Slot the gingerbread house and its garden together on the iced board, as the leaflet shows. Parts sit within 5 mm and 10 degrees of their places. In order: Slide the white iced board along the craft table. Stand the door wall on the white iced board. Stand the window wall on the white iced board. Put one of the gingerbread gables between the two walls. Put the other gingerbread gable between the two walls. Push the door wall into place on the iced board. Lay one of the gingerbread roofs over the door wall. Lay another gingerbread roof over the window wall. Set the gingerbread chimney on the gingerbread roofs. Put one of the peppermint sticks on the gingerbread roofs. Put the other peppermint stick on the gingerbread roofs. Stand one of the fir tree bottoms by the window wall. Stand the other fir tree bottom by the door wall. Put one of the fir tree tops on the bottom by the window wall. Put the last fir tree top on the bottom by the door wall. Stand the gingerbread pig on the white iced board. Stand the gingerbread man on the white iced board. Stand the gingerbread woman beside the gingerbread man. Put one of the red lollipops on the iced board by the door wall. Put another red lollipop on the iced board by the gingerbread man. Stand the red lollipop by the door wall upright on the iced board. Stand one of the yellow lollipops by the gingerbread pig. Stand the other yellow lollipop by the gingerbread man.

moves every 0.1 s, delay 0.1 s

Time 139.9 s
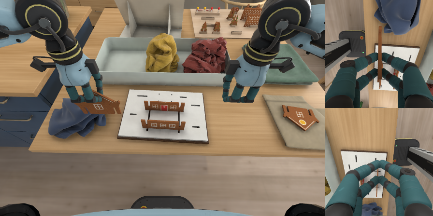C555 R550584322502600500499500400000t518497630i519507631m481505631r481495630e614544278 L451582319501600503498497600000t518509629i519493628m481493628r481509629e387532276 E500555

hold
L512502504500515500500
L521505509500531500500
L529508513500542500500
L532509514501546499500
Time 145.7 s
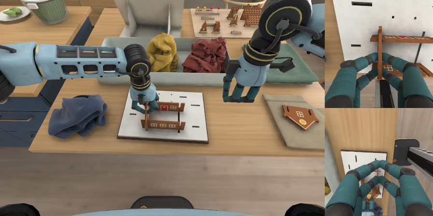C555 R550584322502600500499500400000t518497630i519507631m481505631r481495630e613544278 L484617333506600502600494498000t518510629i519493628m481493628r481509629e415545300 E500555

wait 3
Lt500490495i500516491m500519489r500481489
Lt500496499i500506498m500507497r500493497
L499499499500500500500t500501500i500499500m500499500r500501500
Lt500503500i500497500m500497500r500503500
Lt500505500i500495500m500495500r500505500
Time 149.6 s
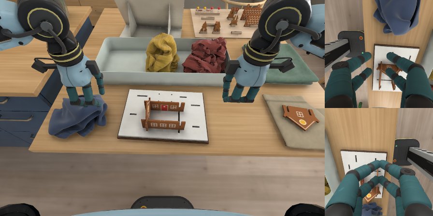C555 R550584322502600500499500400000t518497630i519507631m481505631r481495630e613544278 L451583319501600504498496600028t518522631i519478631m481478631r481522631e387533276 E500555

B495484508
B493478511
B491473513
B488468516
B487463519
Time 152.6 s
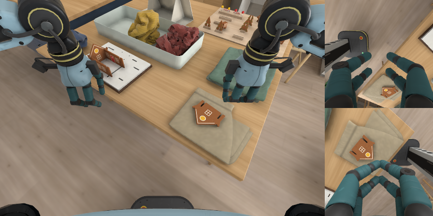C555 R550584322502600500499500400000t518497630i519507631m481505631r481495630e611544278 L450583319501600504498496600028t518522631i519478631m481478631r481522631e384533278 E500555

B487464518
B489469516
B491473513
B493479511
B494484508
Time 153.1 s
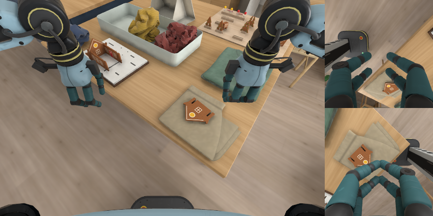C555 R550584322502600500499500400000t518497630i519507631m481505631r481495630e612544278 L450583320501600504498496600028t518522631i519478631m481478631r481522631e385533277 E500555

B496490505
B498495502
hold
hold
hold
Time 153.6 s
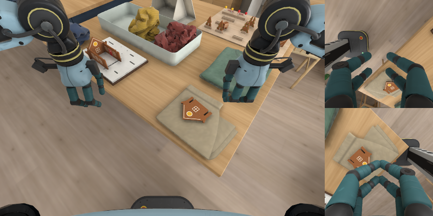C555 R550584322502600500499500400000t518497630i519507631m481505631r481495630e613544278 L451583319501600504498496600028t518522631i519478631m481478631r481522631e387533276 E500555

hold
hold
R499509508499507500500t500517490i500473483m500474483r500525484 L504505497498495495500
R497519518498514501500t500515492i500476486m500477486r500522487 L508512496495490490500
R496526526498520501500t500510494i500482490m500483490r500516491 L510516495493485485500
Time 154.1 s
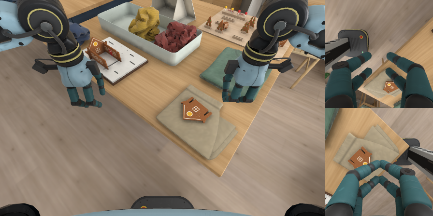C555 R550586323502600499495499400000t518497630i519507631m481505631r481495630e613544279 L451584319503600503495497600028t518522631i519478631m481478631r481522631e386533276 E500555

R495528528498522501500t500500499i500494497m500496497r500504498 L510518495492484484500
R496528527499523501500t500493501i500503500m500505500r500495501 L510517495493484483500
R495528527499523501500t500492500i500505500m500506500r500493500 L510517494493484484500t500499500i500501500m500501500r500499500
R495527527499522501500t500494500r500494500 L511517494493484484500t501500500i500500501m500500501r500500501
R495527528498522501500t500496500i500505500m500505500r500495500 L511518494493484484500
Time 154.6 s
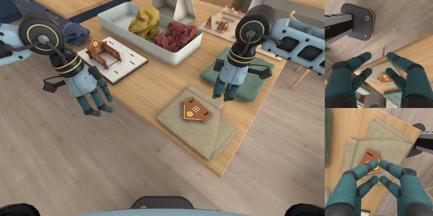C555 R549598335499600495464495407004t518490631i519509631m481510631r481491631e608548284 L456591317526596495473512596027t518522631i519478631m481478631r481522631e383539273 E500555

R495527528498522501500 L510519494492484483500
R495527527499523501500t500498500i500503500m500503500r500497500 L510519494492484483500
R495527526499523501500 L510519493492484483500t499500500r500499500
R495527525499522501500t500498500i500502500m500502500r500498500 L510519493493484484500
R495529522499521501500 L511518493493484484500
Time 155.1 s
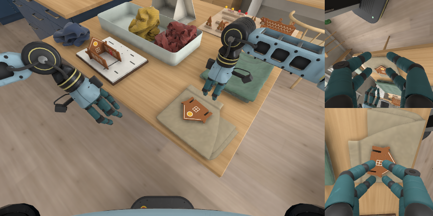C555 R548609346496600492436491424012t518486631i519514631m481514631r481486631e602553290 L461599315550587494457531585028t519522631i519478632m481478632r481522632e379546267 E500555

R495531518499518501500 L511518494493484484500t500499500i500501499m500501499
R496533512500512501500 L510518493493484484500
R497534507 L510519493493484484500
R498536503 L510519493493484484500
R499535502501501500500 L511519494493484484500
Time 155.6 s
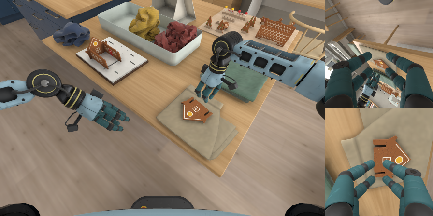C555 R546623352493599491423489437014t518485631i519515631m481515631r481485631e596558294 L465607313569572499448550569026t518521631i519479631m481479631r481521632e377551261 E500555

R500525501 L511520494493484484500
R500514500 L512520494493484483500
L512519493493484483500
L512518492492484484500t500499500i500501500m500501500r500498499
L512517492492484484500r500499499
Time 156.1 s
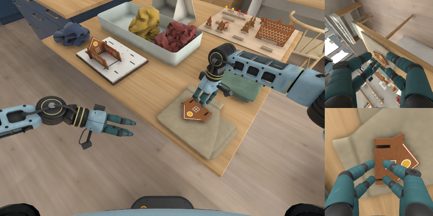C555 R546631353493599492422490438014t518485631i519515631m481515631r481485631e594562294 L470615311584554510449569551026t518521631i519479631m481479631r481521632e375556257 E500555

R501499499 L512518493493483484500
L512519493493483484500
L512519493493484484500
L512519492493484484500
L511518492493484484500
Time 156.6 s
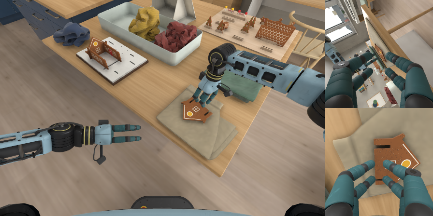C555 R546631353493599492422490438014t518485631i519515631m481515631r481485631e594562294 L475623309590536525458585531024t518520631i519480631m481480631r481520631e376563255 E500555

L511519492493483484500
L511519493493483484500t500499500r500499500
L512519494493483484500t501500500
L513519494492483484500t500501500
L513518494493483484500t500501500e517537484
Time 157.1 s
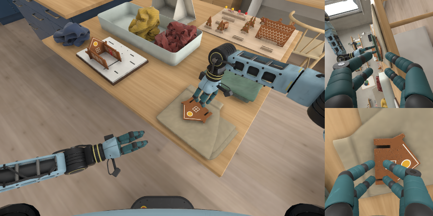C555 R546631353493599492422490438014t518485631i519515631m481515631r481485631e594562294 L479631306588519543474596512023t519520631i519480631m481480631r481520631e379577250 E500555

L513518493493483484500t500499500
L512518493493483484500t500499500
L512518493493484485500
L508512495495489490500
L504506497497494495500
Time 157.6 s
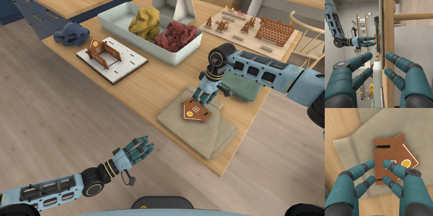C555 R546631353493599492422490438014t518485631i519515631m481515631r481485631e594562295 L484639303579505562495600498023t519520631i519480631m481480631r481519631e387592243 E500555

hold
hold
L500500500
hold
R501504499
R502513499500500501500
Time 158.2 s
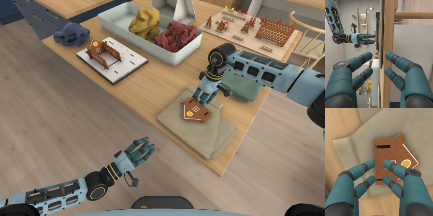C555 R546631353493599492422490438014t518485631i519515631m481515631r481485631e594562295 L485640303577504564498600496023t519520631i519480631m481480631r481519631e389595241 E500555

R502518499
R501516499
R499509497
R495504494
R490502489
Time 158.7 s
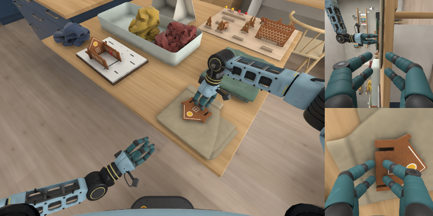C555 R546636353493599492422489438013t518485631i519514630m481515631r481485631e593565294 L485640303577504564498600496023t519520631i519480631m481480631r481519631e389595241 E500555

R484502484
R479502480i500502501m500501501
R476502478i500503502e499499501
R475502478m500502502
R476502478i500504502
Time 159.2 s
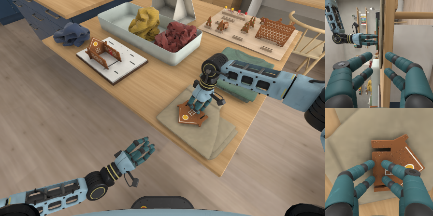C555 R539636347493599492422489438012t518484631i519512630m481513630r481484631e593565294 L485640304577504564498600496023t519520631i519480631m481480631r481519631e389595241 E500555

R476502478i500505502m500503502
R475502478i500506502m500504502r500501500
R474502478
R475502478i500506502m500505502
R475502478t500501500r500502501
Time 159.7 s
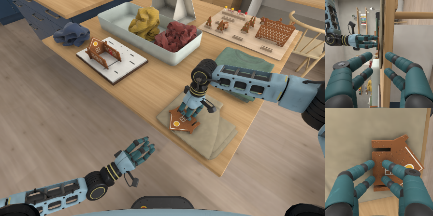C555 R529636339493599492422489438014t518484631i519514631m481513631r481484631e592565295 L485640304577504564498600496023t519520631i519480631m481480631r481519631e389595241 E500555

R475501478i500505502m500506502
R476501479t501502500i500505502r500502500
R478501481
R483501485t500501500
hold
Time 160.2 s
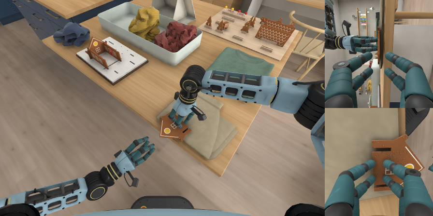C555 R520636331493599492422489438014t519486631i519516632m481516632r481486632e589566297 L485640304577504564498600496023t519520631i519480631m481480631r481519631e389595241 E500555

Rt500499500i500503501m500503500
Rt500499500
Ri500501500r500500499
Rm500498499
R499501498i500501500m500497499 L502499500t500498500i500503500m500503500r500498500
R497501496 L509499504t500495498i500506498m500506498r500494498
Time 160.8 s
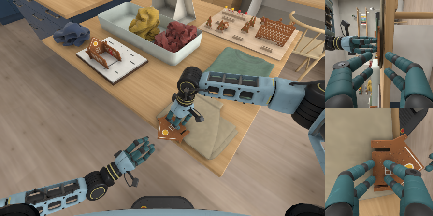C555 R518636330493599492422489438016t519485631i519517632m481518632r481485631e588566297 L485640303577504564498600496023t519519631i519480631m481480631r481519631e389595241 E500555

R495501494i500501500m500498500 L516499509501499499500t500498500i500503500m500503500r500498500
R494501493 L520499513t500495499i500507498m500507498r500493498
R494502493t499500500i500501500m500499500 L520499515t500500501i500500501m500500501r500500501
Ri500500501 L520499515t500496499i500505499m500505499r500494499
R497502496i500499500r500500501 L520500514t500501500i500497501m500497501r500503501
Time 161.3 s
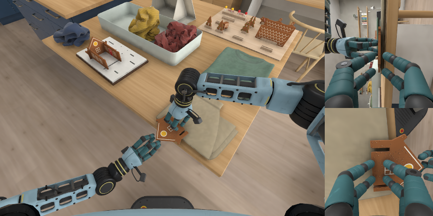C555 R516636328493599492422489438016t518484631i519516631m481515631r481485631e587566298 L491640308576503565499600497013t519515630i519486630m481486630r481514630e393599242 E500555

L518500513t500501501i500498501m500498501r500502501
L515500510
Rt500502499 L510499506
hold
hold
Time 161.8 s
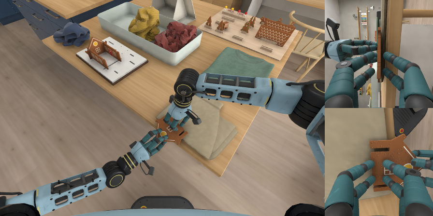C555 R516636328493599492422489438016t518484631i519515631m481515631r481485631e586566298 L498640313576503565499600497016t519516631i519484631m481484631r481516631e399604245 E500555

Rr500501500 L500500500t500494499i500504500m500504500r500496500
Rt501502500
Lt500495500i500504500m500504500r500496500
Lt500496500i500504500m500504500r500496500
Lt500496500i500504500m500504500r500496500
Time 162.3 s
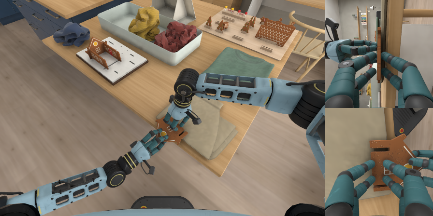C555 R516636328493599492422489438014t519485631i519515631m481515631r481485631e586566298 L498640313576503565499600497007t519510631i519488631m481488631r481512631e399604245 E500555

Lt499500500i500504500m500504500r500496500
Lt500501500i500505500m500504500r500495500
Lt500496498i500505498m500505498r500495498
Lt500487494i500515492m500515492r500484492
Lt500480490i500525485m500525485r500474484
Rt500501501i500499500 Lt500479489i500529482m500528482r500471481
Rt500500501 Li500528482
Lm500528482
hold
